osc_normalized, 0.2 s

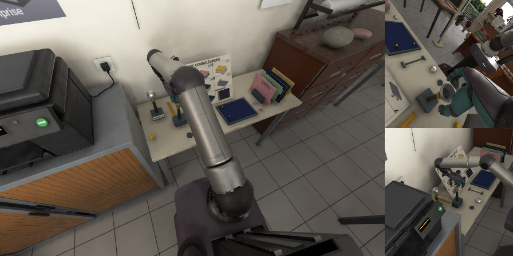R 594 72 198, 0 1 -100, -85 -53 0, 65, tips 15 7 124, 23 87 125, 7 87 126, -10 40 66, -22 39 59. Camera 13 137 776, 55 -14 -82, -24 -97 0

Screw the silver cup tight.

[-0.004, 0.003, 0.001, 0.005, -0.011, 0.585, -0.35, 0.000, 0.000, 0.000, 0.000, 0.000, 0.000, 0.000, 0.000, 0.000, 0.000, 0.000, 0.000, 0.000, 0.000, 0.000]
